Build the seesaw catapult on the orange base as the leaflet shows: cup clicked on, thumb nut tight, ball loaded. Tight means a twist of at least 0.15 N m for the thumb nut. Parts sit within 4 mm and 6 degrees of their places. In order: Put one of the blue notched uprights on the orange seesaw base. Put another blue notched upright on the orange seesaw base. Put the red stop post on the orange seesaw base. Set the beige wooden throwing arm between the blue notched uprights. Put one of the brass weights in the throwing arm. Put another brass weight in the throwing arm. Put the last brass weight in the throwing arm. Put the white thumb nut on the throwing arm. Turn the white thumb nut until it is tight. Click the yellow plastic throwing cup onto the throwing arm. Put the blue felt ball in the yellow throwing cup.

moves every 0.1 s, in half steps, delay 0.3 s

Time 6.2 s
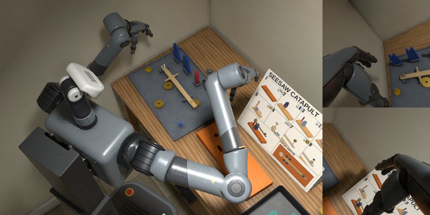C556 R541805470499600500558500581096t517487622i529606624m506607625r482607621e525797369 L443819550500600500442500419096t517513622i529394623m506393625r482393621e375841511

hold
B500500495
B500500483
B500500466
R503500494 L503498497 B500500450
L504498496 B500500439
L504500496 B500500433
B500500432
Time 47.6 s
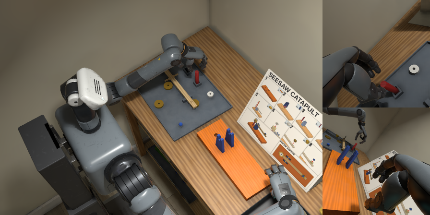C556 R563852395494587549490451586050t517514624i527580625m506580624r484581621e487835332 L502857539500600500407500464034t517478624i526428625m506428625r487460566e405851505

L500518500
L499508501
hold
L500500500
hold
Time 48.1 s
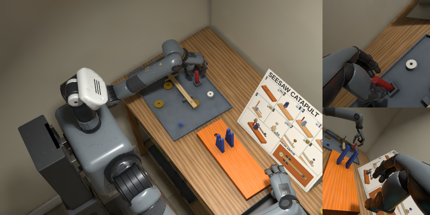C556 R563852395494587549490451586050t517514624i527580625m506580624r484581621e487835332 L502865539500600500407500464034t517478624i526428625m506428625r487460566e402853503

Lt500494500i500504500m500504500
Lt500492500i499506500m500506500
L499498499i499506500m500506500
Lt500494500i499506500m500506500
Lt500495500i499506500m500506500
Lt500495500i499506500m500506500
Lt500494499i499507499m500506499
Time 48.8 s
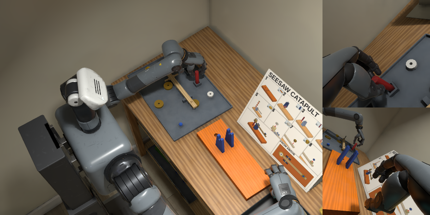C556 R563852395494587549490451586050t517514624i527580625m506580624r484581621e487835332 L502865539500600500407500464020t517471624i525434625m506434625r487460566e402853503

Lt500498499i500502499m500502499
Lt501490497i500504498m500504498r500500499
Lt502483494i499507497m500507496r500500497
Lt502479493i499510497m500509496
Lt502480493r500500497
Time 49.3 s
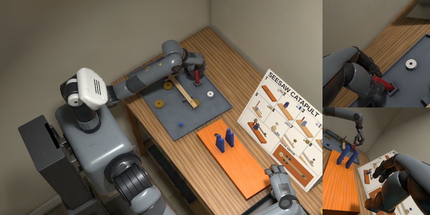C556 R563852395494587549490451586050t517514624i527580625m506580624r484581621e487835332 L502865539500600500407500464012t517468624i525440625m506440625r487460566e402853503

Lm500509496r500500497
Lr500500497
Lr500500497
hold
L499496501r500499497
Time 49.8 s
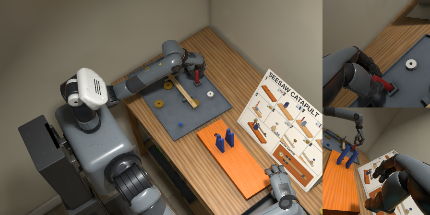C556 R563852395494587549490451586050t517514624i527580625m506580624r484581621e487835332 L502865539500600500407500464009t517465623i525440625m506440625r487460562e402853503

L499492501
L500484500
L500476500r500499499
L500468500
L501462499
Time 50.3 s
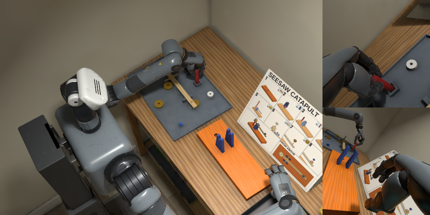C556 R563852395494587549490451586050t517514624i527580625m506580624r484581621e487835332 L501864539500600500407500464009t517465623i525440625m506440625r487459558e402853503

L501456493
L503456483
L509472455
L516488428
L519496417
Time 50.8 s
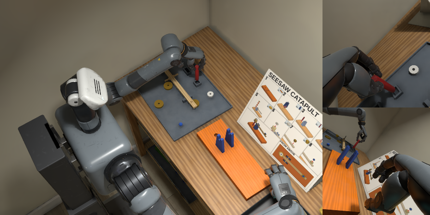C556 R563852395494587549490451586050t517514624i527580625m506580624r484581621e487835332 L502854538500600500407500464009t517465623i525440625m506440625r487458557e405851505

L521498413
L518500413
L517498414
L518498413
L519498411e517496495
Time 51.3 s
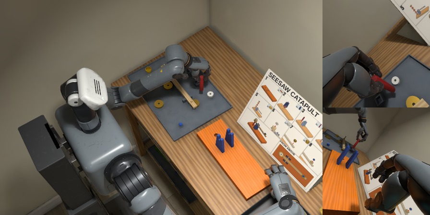C556 R563852395494587549490451586050t517514624i527580625m506580624r484581621e487835332 L507851517500600500407500463009t517465623i525440625m506440625r487458557e409852500

L519500411e517494500
L518500413e523490500
L518500413e527488502
L518498413e532484505
L518498413e535480505
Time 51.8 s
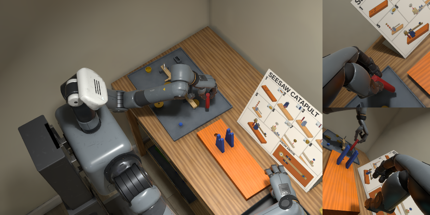C556 R563852395494587549490451586050t517514624i527580625m506580624r484581621e487835332 L512851493500600501407500463009t517465623i525440625m506440625r487458557e414853496

L518498415e538476508
L515504429e533480502
L512512449e524486502
L507522473e510488513
L500526492e496496513
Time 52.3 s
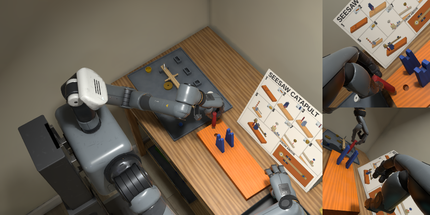C556 R563852395494587549490451586050t517514624i527580625m506580624r484581621e487835332 L517851469500600501407500463009t517465623i525440625m506440625r487458557e423848497

L499520499e491502506
L499514501
L500506500
hold
L500500500
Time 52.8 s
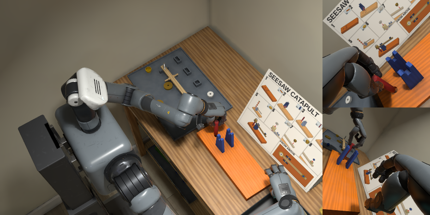C556 R563852395494587549490451586050t517514624i527580625m506580624r484581621e487835332 L518856464500600500407500463009t517465623i525440625m506440625r487458557e425846499

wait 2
L500500500
L499502499
L499504499500500497500
L497506497500500494500
L497508497501498496500
L499508499
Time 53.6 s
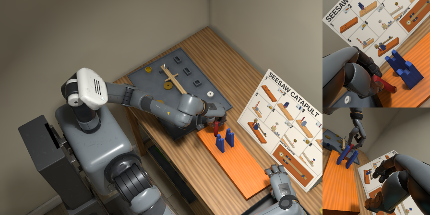C556 R563852395494587549490450586050t517514624i527580625m506580624r484581621e487835332 L518857463500600500407500464009t517465623i525440625m506440625r487458557e425846499

L500508500
L500510500
L500510500
L500510500
L500512500
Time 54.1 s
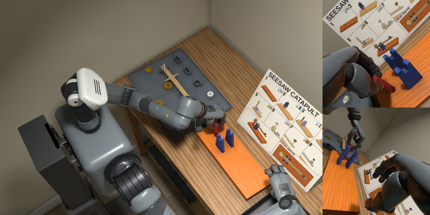C556 R563852395494587549490450586050t517514624i527580625m506580624r484581621e487835332 L518859463502600501407503463009t517465623i525440625m506440625r487458557e423847499

L499512501
L497512500
L499512499
L500510500
hold
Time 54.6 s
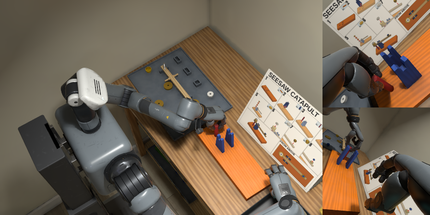C556 R563852395494587549490450586050t517514624i527580625m506580624r484581621e487835332 L518862463502600501407503463009t517465623i525440625m506440625r487458557e422848499

hold
L500504500
L500508500
hold
L500510500
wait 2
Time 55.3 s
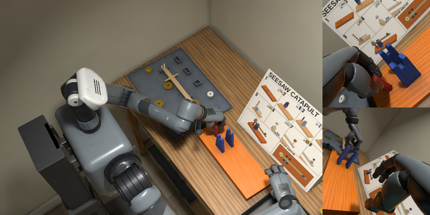C556 R563852395494587549490450586050t517514624i527580625m506580624r484581621e487835332 L518864463503600501407503463008t516465623i525440625m506440624r487458557e421848499

L500506500t502486495i499508497m500507497r500499500
L500502500t501495499i500503499m500502499
L500500500t500501500i500499500m500499500r500501500
L500498500t500501500i500499500m500499500r500501500
L500496500t500502500i500498500m500498500
Lt500502500i500498500m500498500
Lt500506500i501494500m500495500r500500502
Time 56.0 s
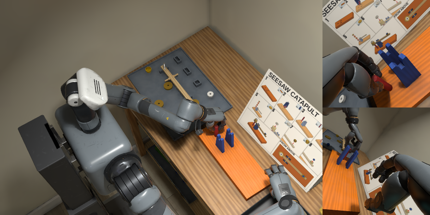C556 R563852395494587549490450586050t517514624i527580625m506580624r484581621e487835332 L518864463503600501407503463011t517466624i525439625m506439625r486458557e421848499

Lt500508500i501492500m500492500r500501505
Lm500494500r500502506
Li500497500m500497500r500501506
Lr500500505
L499494501t500505500i500496500m500496500
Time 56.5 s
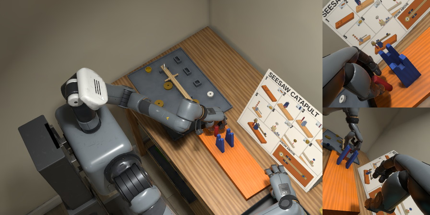C556 R563852395494587549490450586050t517514624i527580625m506580624r484581621e487835332 L518864463502600501407503463023t516472624i525433625m506433625r487459559e421848499

L499488501
L500478500
L500468500
L497462503
L496460507
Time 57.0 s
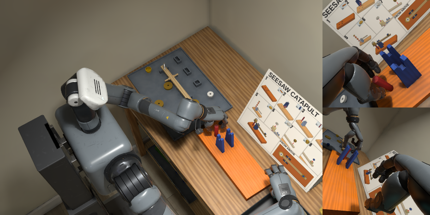C556 R563852395494587549490451586050t517514624i527580625m506580624r484581621e487835332 L518862463502600501407503463036t516479624i526427625m506427625r487460566e422848499

L491458514
L490460518
L490470515e503490514
L493480510
L497490506
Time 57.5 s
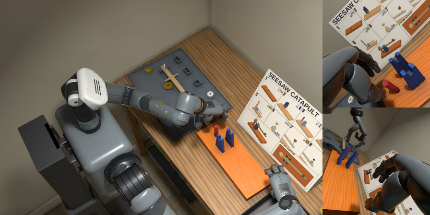C556 R563852395494587549490450586050t517514624i527580625m506580624r484581621e487835332 L517852465503600501407503463038t516480624i526426625m506426625r487460566e424846499

hold
hold
hold
L499502504
L496506521497500500500
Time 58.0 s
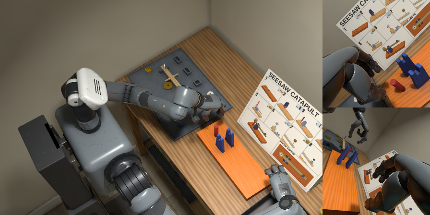C556 R563852395494587549490450586050t517514624i527580625m506580624r484581621e487835332 L515847467502600501407503463038t516480624i526426625m506426625r487460566e425845501

L489514552493498501500e466518505
L479524587491496503500e443528505
L463534620490494504500e422530509
L445540644491492503500e405528509
L425544658496490501500e392526507
L409542659503490500500e390518504
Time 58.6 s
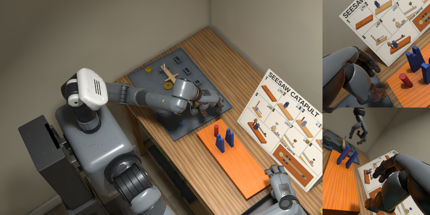C556 R563852395493587549490450586050t517514624i527580625m506580624r484581621e487835332 L513851478501600497408500461038t516480624i526426625m506426625r487460566e417848502

L404536647508490500500e397510500
L407526625510492502500e410502496
L420516595510494502500e429498496
L443508562508496503500e453498498
L473504529
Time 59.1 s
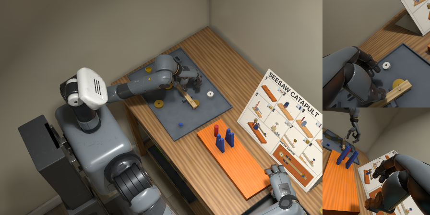C556 R563852395494587549490450586050t517514624i527580625m506580624r484581621e487835332 L491862520501600495411498454038t516480624i526426625m506426625r487460566e389854504

R501500499
L500500500
hold
hold
L500506500
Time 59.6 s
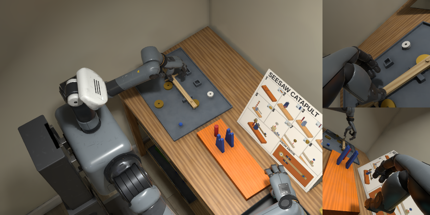C556 R563852395494587549490450586050t517514624i527580625m506580624r484581621e487835332 L478864535500600500413500451038t516480624i526426625m506426625r487460566e378853503

L500514500
L500526500
L500534500
L499538499
L500540500
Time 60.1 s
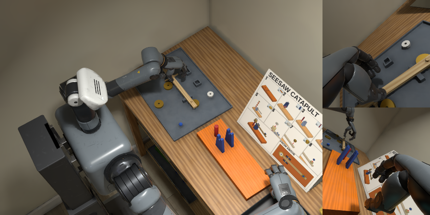C556 R563852395494587549490451586050t517514624i527580625m506580624r484581621e487835332 L478866535499600500413499451038t516480624i526426625m506426625r487460566e378854503

L500540500
L500538500
L500528500
L500518500
hold
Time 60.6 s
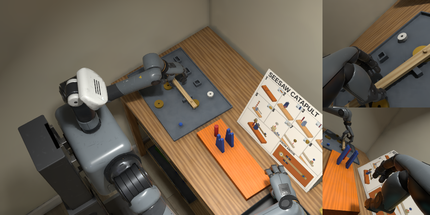C556 R563852395494587549490451586050t517514624i527580625m506580624r484581621e487835332 L478876535499600500413499451038t516480624i526426625m506426625r487460566e375855500

hold
hold
Lt501493500i499506500m500505500
hold
Li499506500m500505500
Lt500495500i499506500m500505500
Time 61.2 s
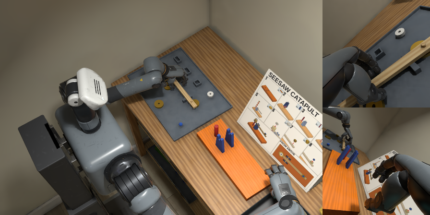C556 R563852395494587549490451586050t517514624i527580625m506580624r484581621e487835332 L478880535499600500413499451038t516480624i526426625m506426625r487460566e374855498

Li499506500m500505500
Lt500496500i499506500m500505500
Lt500495500i499506500m500505500
Lt500501500i500501500m500505500
Li500501499m500503500
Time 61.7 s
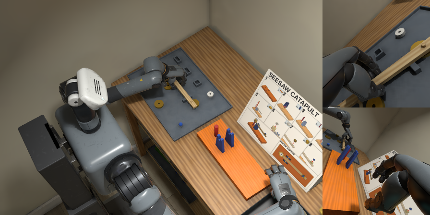C556 R563852395494587549490451586050t517514624i527580625m506580624r484581621e487835332 L478880535499600500413499451021t517472624i525436625m506434625r487460566e374855498

Lt501488497i499508498m500504498r500500499
Lt502477493i499512496m500507496r500500497
Lt503470489i499515495m500511494
Lt503472490r500500497
Lr500500497
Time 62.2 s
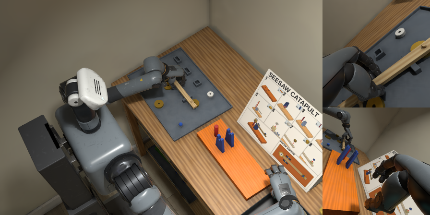C556 R563852395494587549490451586050t517514624i527580625m506580624r484581621e487835332 L479880535499600500413500451017t517472624i525439625m506439625r487460566e374855498

Li499515495
Lr500500497
hold
Rt500499500i500502500 Lr500499497
Rt500493501i501508501m500491497r501494498
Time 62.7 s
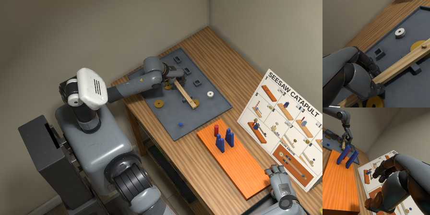C556 R563852395494587549490451586050t517514624i527580625m506580624r484581621e487835332 L478880535499600500413500451014t516470624i525439625m506439624r487460561e374855498

Rt500484500i502516501m500474481r502477489
Rt500478499i502518500m500468463r503462466 Li499515494r500499499
Rt500481498i502517498m500477459r502470457
Rt500489498m500490472r500485461
Rr500497479
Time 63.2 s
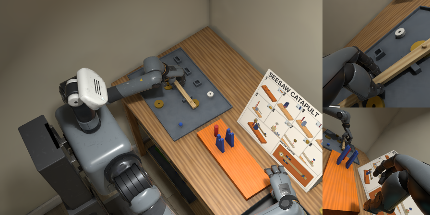C556 R563852395494587549490451586055t517506625i527589626m506567618r485571618e487835332 L478880535499600500413500451014t516470624i525439625m506439624r487459558e374855498

Rm500499495
Rt500499500m500500498r500500497
Rt500505502i499495501 L500498500
R500500500501502504500t500511502i499489501 L500492500
R499502501501506510500t500512501i499490500 L500484500
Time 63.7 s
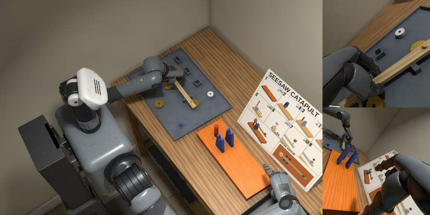C556 R563852395494587549490451586069t517488622i529604624m506543576r487540568e487835332 L478880535499600500413500451014t516470624i525439625m506439624r487458557e374855498

R499504501501508516500t500511500i499493499 L499474499
R499504501501510518500t500510500i499493499 L500466497t505473490m500511495r500499499
R499504501501510518500t500512500i499490500 L503462492
R497506500501510518500t500512500i499489500 L510454482
R497506500503510520500t500511500i499489500 L519444468
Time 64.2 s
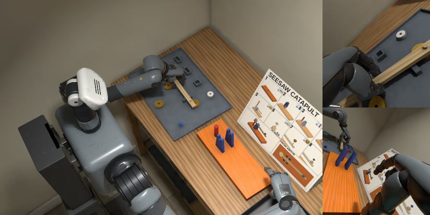C556 R563852395489586550497449586050t517501624i528591625m506544575r487540567e486835332 L478877535500600500413500451014t516470624i525439625m506439624r487458557e374855499

R499506501503512520500t500502500i500497500 L523438458
R499506501503512520500t501513498i499487497m500500498r500500498 L523436458
R497504500501510518500t500499500i500497500m500501500r500501500 L523438458
R497504500501510518500t500498500m500500501r500500501 L525440456
R497506500503512520500t499498500m500500501r500500501 L527448451
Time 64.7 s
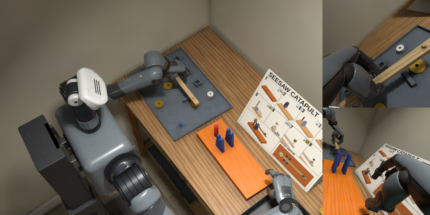C556 R562854396479582553515449585028t517516624i526577625m506544575r487540567e485836332 L482863528500600500413500451014t517470624i525439625m506439624r486457556e381855502

R499506501503512520500t500501500 L530460445
R499504501503510520500i500501500 L536472437500500500500
R497506500503510520500 L540486430
R497506500501510518500 L543496424
R497506500501510518500 L545498423
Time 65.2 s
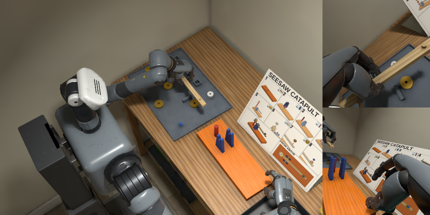C556 R561855396470576557534452581024t517518623i526573625m506544575r487540567e483837332 L489849515500600500413500451014t517470624i525439625m506439624r486457556e395853504

R497506500501512521500 L545498423
R497506500501512521500 L545498423
R496506501501510518500 L545498423
R496506501501510518500 L545498423e551482489
R497506500503510520500 L543500421e552472505
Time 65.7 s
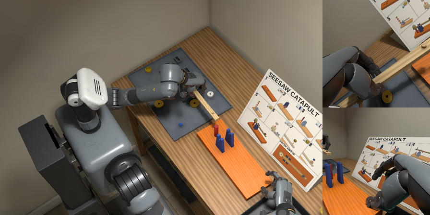C556 R560856397462569562550459576024t517518623i526574625m506544575r487540567e481838331 L502847494499600500413500451014t517470624i525439625m506439624r486457556e410853499

R497506500503512520500 L543500421e555462513
R497506503503512520500 L543498421e559452518
R496504501501510518500 L545498423e563446516
R497504500501510518500 L545498423e566440511
R497506500503510520500 L545498420e566434502
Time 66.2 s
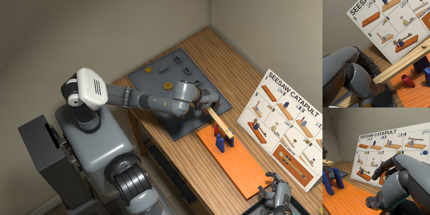C556 R559858397456560567565469570024t517518623i526574625m506544575r487540567e479838330 L514846472499600501413500451014t517470624i525439625m506439624r486457556e425846497

R497506500503512520500 L545498420e565430492
R497506500503512520500 L543498421e562428484
R496506501501510518500 L538500430e553436479
R496506501501510518500 L529508447e537452481
R496504501503510520500 L517516466e521468490
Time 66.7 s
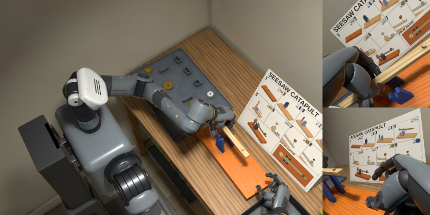C556 R558859397453550573576482562024t517518623i526574625m506544575r487540567e476839328 L527846451499600501413500451014t517470624i525439625m506439624r486457556e444829499

R496504501503510520500 L507524487e508484500
R496504501501508516500 L501524499e499500504
R496502501500506508500 L499516501e497504503
R497502500500504506500 L500510500
hold
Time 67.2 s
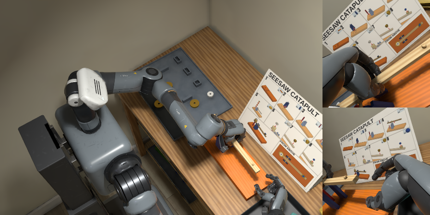C556 R557860398452539579584496554024t517518623i526574625m506544575r487540567e473839327 L534850438499600501413500451014t517470624i525439625m506439624r486457556e453817495

R500500500
hold
hold
hold
L500502500
L500504500
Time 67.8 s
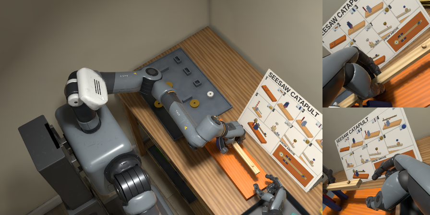C556 R557861398452537580586500551024t517518623i526574625m506544575r487540567e472839326 L534853438500600500413500451014t517470624i525439625m506439624r486457556e453818495

L499506499497500500500
L499508499
L500508500
L500508500
L499510499
L499510499
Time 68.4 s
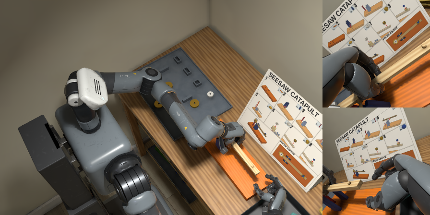C556 R557861398452537580586500551024t517518623i526574625m506544575r487540567e472839326 L534854438500600499413499451014t517470624i525439625m506439624r486457556e452818495

L500508500
L500508500
L499508501
L500508500
L500508500
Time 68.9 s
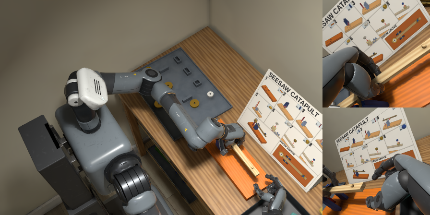C556 R557861398453537580586500551024t517518623i526574625m506544575r487540567e472839326 L534857438500600499413499451014t517470624i525439625m506439624r486457556e452819495

L500506500
hold
L500500500
hold
hold
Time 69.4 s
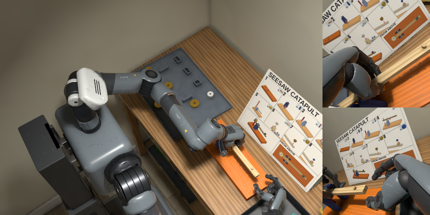C556 R557861398452537580586500551024t517518623i526574625m506544575r487540567e472839326 L534859438500600499413499451014t517470624i525439625m506439624r486457556e451820494

R499500501497502503500t500501500i500499500 Lt505472489i499515495m500510496
R497500506494504508500t500509499i499491498m500500499r500500499
R493502513493508515500t500502500i500497500m500499500r500499500
R490504515488510520500t500505499i499494499m500500499r500500499e497478477
R488504517488508520500t501515497i499485496m500500497r500500498
R488502517488508517500t500503500i500497500m500501500r500501500
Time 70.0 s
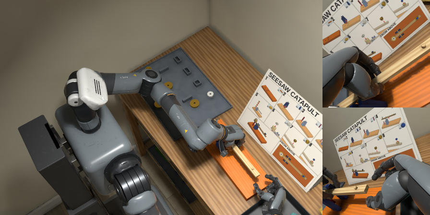C556 R557861398452537580587504550021t517521623i526572625m506544575r487540567e472838325 L534859438500600499413499451014t517469624i525438625m506439625r486457556e451820494

R488500520494506511500t500495501i501506501r500500501
R490500518i501511503m500500502
R490500518i501509502
R488500517500498500500i501507501
hold
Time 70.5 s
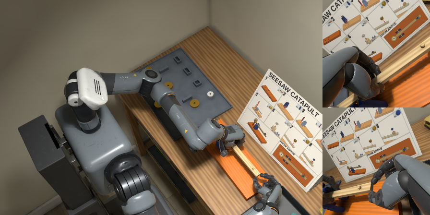C556 R554862403453537580588522541010t517528623i525563623m506544574r487541566e471834320 L534859438499600499413499451014t517469624i525438626m506439625r486457556e451820495

Ri500503501
R491500514 L500498494
Ri500501501
Rt500496500i501506501 Lt504473490i499517494
R493498510t500490500i501512500
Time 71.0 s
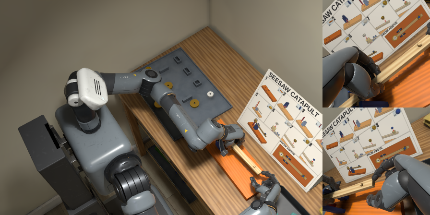C556 R554862404454537581589523540019t517522623i526572625m506544575r487540566e470834320 L534859439499600500413499450014t517469624i525438626m506439624r486457556e451820495

R494498506t500489500i502516500
R497500503i502515500
R504500493i500504500 L499500499500500500500
R506500489i500496500
R504500490i500494500 L501500499
R503500494
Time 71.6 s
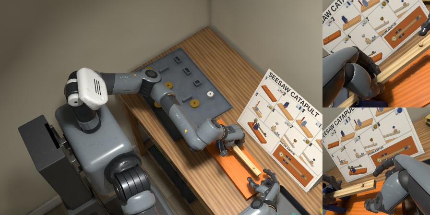C556 R553862404453537580588522541037t517512623i527587625m506544575r487540566e471834320 L534859438500600499413499451014t518469624i525438626m506439625r486457556e451820495

hold
hold
R499500504
R500500508
R501502513
